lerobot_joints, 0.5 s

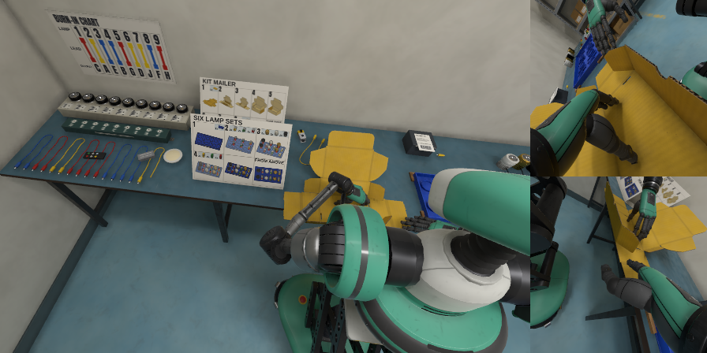R joints -8 97 -38 130 82 -13 -30, 264 -251 825, 0 0 -100, 51 86 0, 61, tips 73 71 89, 26 142 99, 5 154 102, -18 147 95, -40 123 85. L joints 16 28 -35 108 53 -70 -55, 389 42 822, 18 0 -98, -1 100 0, 96, tips 15 12 123, 21 -102 125, 4 -107 125, -12 -107 122, -28 -105 102. Torso joints 314. Base. Camera -171 385 1746, 58 4 -82, 13 -99 5
{"right_j1.pos": -8.2, "right_j2.pos": 97.1, "right_j3.pos": -38.2, "right_j4.pos": 129.8, "right_j5.pos": 82.0, "right_j6.pos": -13.3, "right_j7.pos": -30.3, "right_grip.pos": 64, "right_thumb_x.pos": 72.8, "right_thumb_y.pos": 71.2, "right_thumb_z.pos": 89.1, "right_index_x.pos": 25.8, "right_index_y.pos": 141.6, "right_index_z.pos": 99.5, "right_middle_x.pos": 5.3, "right_middle_y.pos": 153.8, "right_middle_z.pos": 101.8, "right_ring_x.pos": -18.1, "right_ring_y.pos": 147.2, "right_ring_z.pos": 95.0, "right_little_x.pos": -40.0, "right_little_y.pos": 122.9, "right_little_z.pos": 84.9, "left_j1.pos": 15.7, "left_j2.pos": 28.0, "left_j3.pos": -35.0, "left_j4.pos": 108.3, "left_j5.pos": 53.4, "left_j6.pos": -69.9, "left_j7.pos": -54.8, "left_grip.pos": 100, "left_thumb_x.pos": 15.5, "left_thumb_y.pos": 12.0, "left_thumb_z.pos": 123.1, "left_index_x.pos": 20.7, "left_index_y.pos": -102.1, "left_index_z.pos": 125.4, "left_middle_x.pos": 4.4, "left_middle_y.pos": -107.0, "left_middle_z.pos": 125.0, "left_ring_x.pos": -12.2, "left_ring_y.pos": -106.6, "left_ring_z.pos": 121.9, "left_little_x.pos": -27.9, "left_little_y.pos": -104.6, "left_little_z.pos": 102.1, "t1.pos": 313.6, "forward.pos": 0.0, "left.pos": 0.0, "turn_left.pos": 0.0}

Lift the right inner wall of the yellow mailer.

{"right_j1.pos": 17.6, "right_j2.pos": 96.5, "right_j3.pos": -73.6, "right_j4.pos": 136.2, "right_j5.pos": 13.4, "right_j6.pos": -13.5, "right_j7.pos": 38.4, "right_grip.pos": 64, "right_thumb_x.pos": 72.8, "right_thumb_y.pos": 71.3, "right_thumb_z.pos": 89.1, "right_index_x.pos": 25.8, "right_index_y.pos": 143.4, "right_index_z.pos": 96.0, "right_middle_x.pos": 5.7, "right_middle_y.pos": 153.4, "right_middle_z.pos": 102.0, "right_ring_x.pos": -18.1, "right_ring_y.pos": 147.4, "right_ring_z.pos": 94.9, "right_little_x.pos": -40.1, "right_little_y.pos": 122.9, "right_little_z.pos": 84.8, "left_j1.pos": 16.5, "left_j2.pos": 26.7, "left_j3.pos": -35.6, "left_j4.pos": 107.3, "left_j5.pos": 53.0, "left_j6.pos": -71.1, "left_j7.pos": -52.7, "left_grip.pos": 100, "left_thumb_x.pos": 16.2, "left_thumb_y.pos": 11.0, "left_thumb_z.pos": 123.1, "left_index_x.pos": 20.8, "left_index_y.pos": -105.4, "left_index_z.pos": 124.3, "left_middle_x.pos": 4.4, "left_middle_y.pos": -106.8, "left_middle_z.pos": 125.0, "left_ring_x.pos": -12.1, "left_ring_y.pos": -106.0, "left_ring_z.pos": 121.7, "left_little_x.pos": -28.3, "left_little_y.pos": -104.9, "left_little_z.pos": 101.8, "t1.pos": 313.6, "forward.pos": -0.1, "left.pos": 0.0, "turn_left.pos": 0.0}
